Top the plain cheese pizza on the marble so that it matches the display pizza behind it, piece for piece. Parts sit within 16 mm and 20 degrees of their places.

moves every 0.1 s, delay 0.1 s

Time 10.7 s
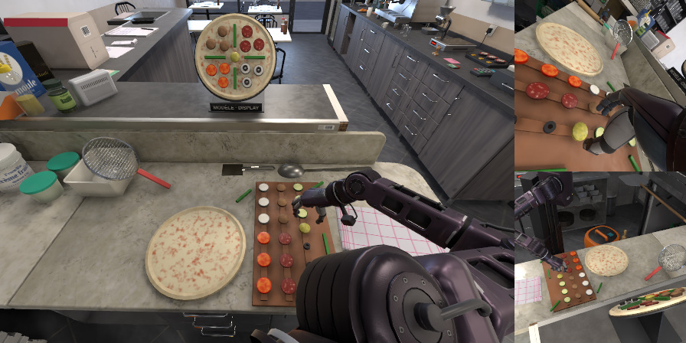C545 R538637343500600500410500544050t513508605i520571605m505571605r492534555l482533550e595580281 E452544

hold
R498500500
hold
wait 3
R497499499
hold
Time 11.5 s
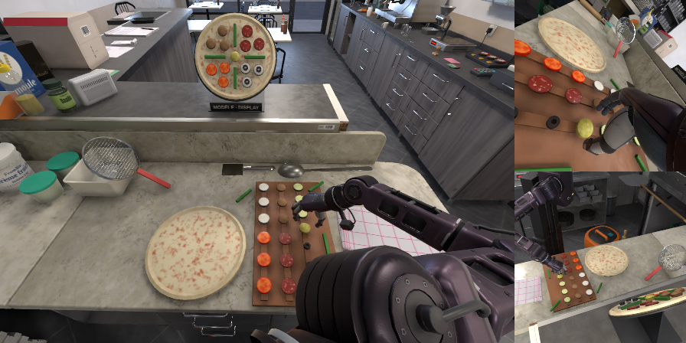C545 R538641343499600500410500543050t513508605i520571605m505571605r492534555l482533550e594581281 E452544

hold
hold
R498507499
R498515498
R498517499
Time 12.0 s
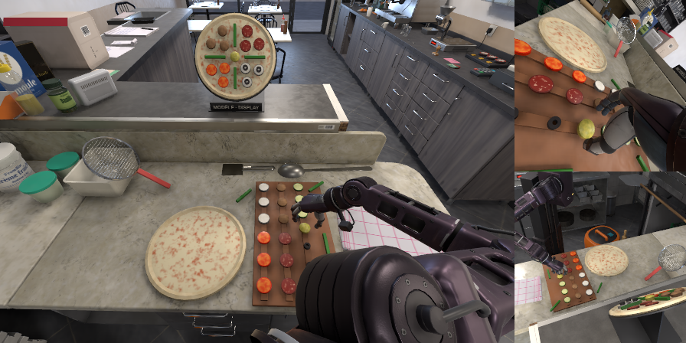C545 R538642343499600500410500543050t513508605i520571605m505571605r492534555l482533550e594582281 E452544

R499514499
R498511500
R499508499
R498504500
hold
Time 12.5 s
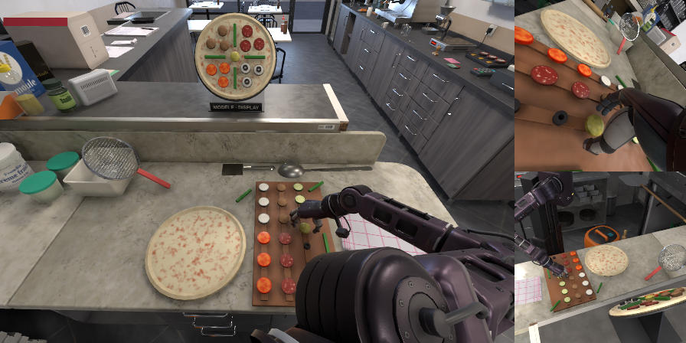C545 R538649342500600500410500543050t513508605i520571605m505571605r492534555l482533550e593584282 E452544

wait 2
Rt500512500i500488500m500488500
hold
Rt500512500i500488500m500488500
Rt500501500i500498500m500499500
Rt500505499i500497499m500498499r500500499l500500499
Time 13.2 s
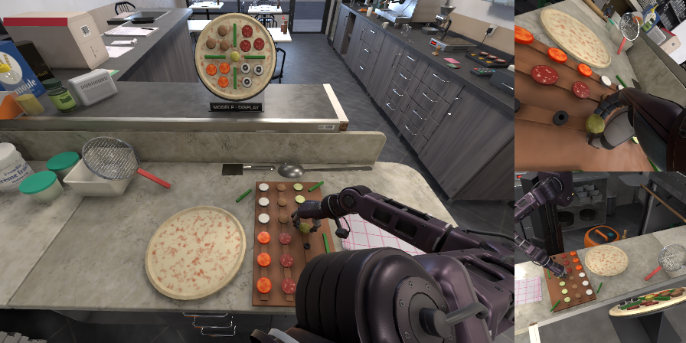C545 R537649343499600500410500543030t513518605i520560606m505560605r492534555l482533550e593584282 E452544

Rt501510497i499496498m500496498r500500497l500500498
R499495500t501512497i499495498
R499486500t501512498i499493499m500494499l501500498e502497497
R495480499t501511498r500500498l501501498
R490479498r500500498
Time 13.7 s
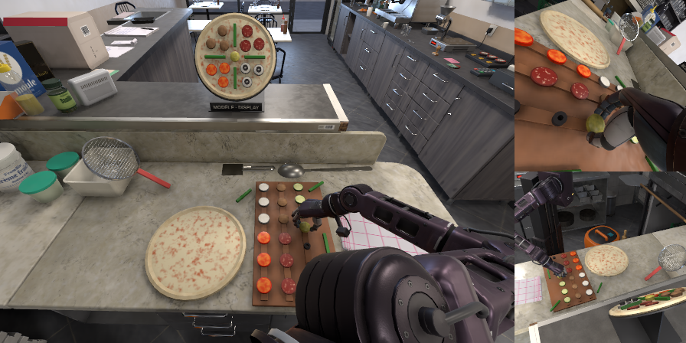C545 R537647342500600500410500543028t513519604i520560605m505560605r492534553l482533548e594583281 E452544

R489484498r500500498l500500498
R493493499
Rr500500498l500500498
R498500500
hold
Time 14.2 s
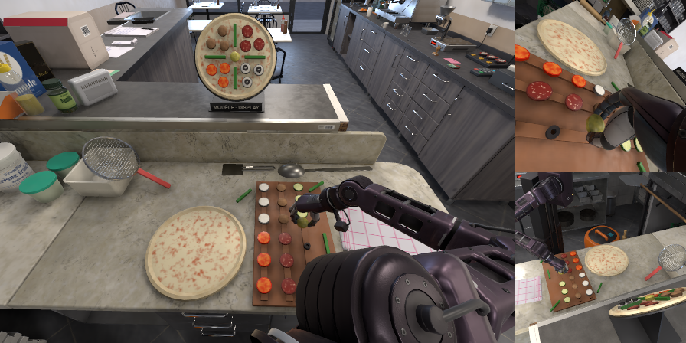C545 R535641342500600500410500543028t513519604i520559605m505560605r492534550l482534545e594581282 E452544

R496499499r500501498l500501498
R486499498
R473500496e495505511
R459500494e490510518
R452499493r499501499e488510523
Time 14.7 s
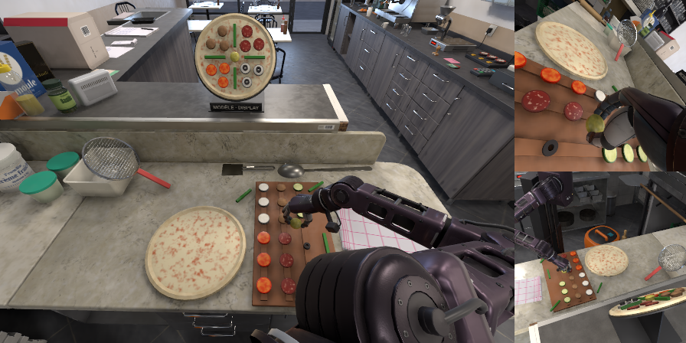C545 R528641341500600500410500543028t513519604i520559605m505560605r492535548l482535543e593582284 E452544

R458498495501501499500e491491533
R470498499502501499500e494453551
R474500496500500500500e489442557
R472501493e481459549
R467500493e474472544
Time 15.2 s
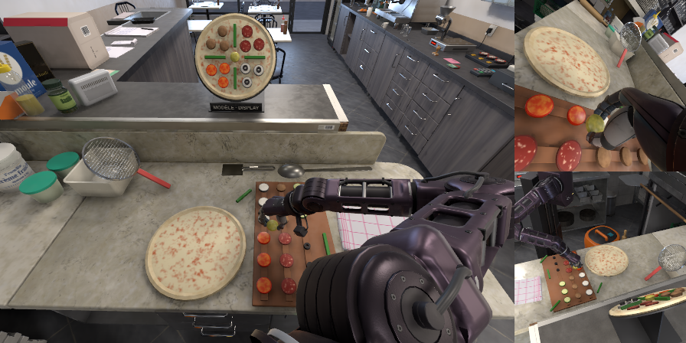C545 R510640339501600501410501543028t513519604i520559605m505560605r491536547l482535543e588570304 E452544

R458499493e460471552
R448499491e444473557
R442499491
R441500491500500501500
R442499491
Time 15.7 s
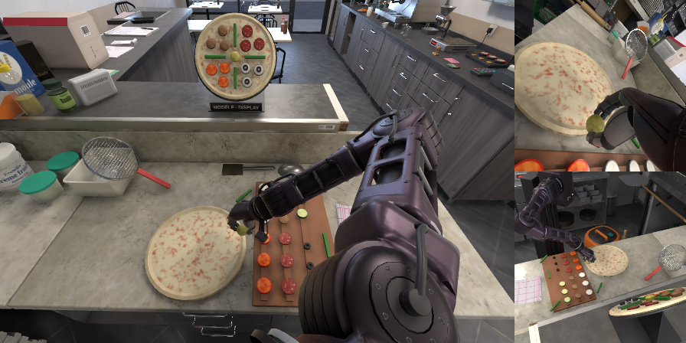C545 R488640335501600501410501543028t513519604i520559605m505560605r491536547l482535543e565557330 E452544

R443500490
R445501490
R451506491e465528506
R461514493e474531502
R477520497e479523500
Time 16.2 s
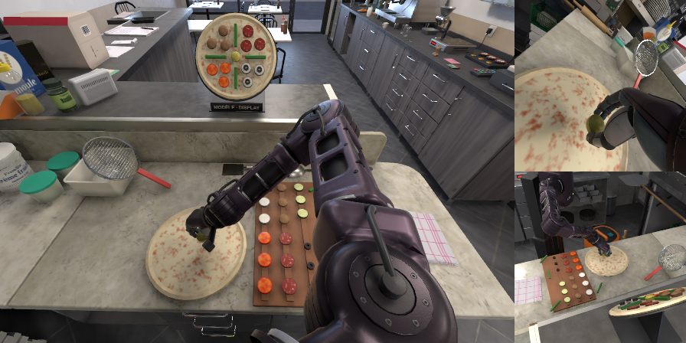C545 R461642330501600500410500543028t513519604i520559605m505560605r491536547l482535543e536559341 E452544

R488519499e484515499
R497517499e494513498
R501513498
R501508499500500500500
R500504499
